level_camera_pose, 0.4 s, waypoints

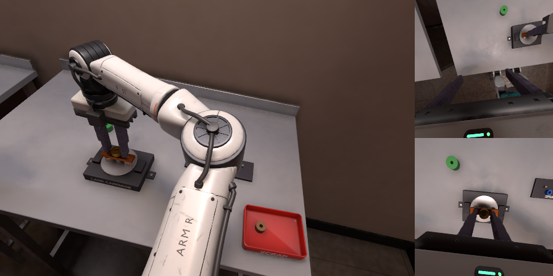R -194 501 419, 0 100 0, 97 0 -25, 39. L -473 324 363, 0 100 0, 98 0 -21, 128. Base. Camera 1470, 7 72 69, 99 -10 0
R451625355500600500597500475039 L382581341500600500598500479128 B500500500

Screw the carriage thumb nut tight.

R452625355500600500589500546020
